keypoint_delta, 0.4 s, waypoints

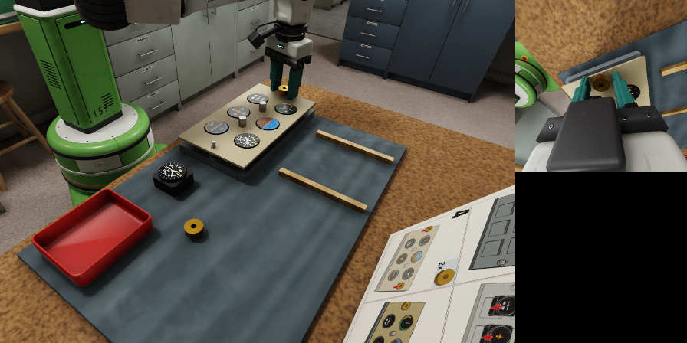R 77 358 709, 0 100 2, 70 1 -72, 44. Camera 421, 2 66 75, 100 -4 0

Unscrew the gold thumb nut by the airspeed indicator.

R500500501521499513480500486
